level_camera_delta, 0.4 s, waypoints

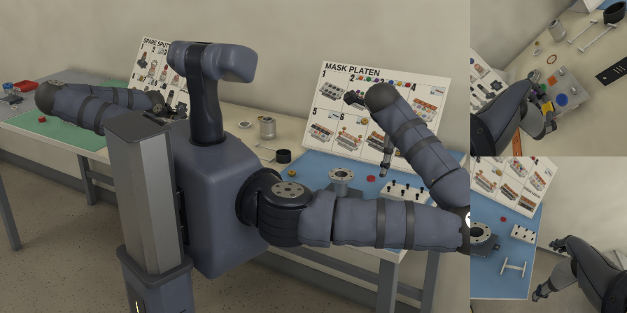R 357 589 1073, 0 100 0, 79 0 61, 96, tips 15 -12 123, 21 106 124, 4 106 125, -13 107 122, -28 104 102. L -209 746 1542, -1 100 -1, -59 -1 -81, 9, tips 17 -30 107, 18 -63 108, 6 -45 63, -10 -43 56, -22 -42 51. Base. Camera 785, -2 45 89, 100 5 0

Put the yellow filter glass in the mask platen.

R500500500t500500500 L502500499500497499491t500497498i501506497m500500500r500500500l501501501 B500500500
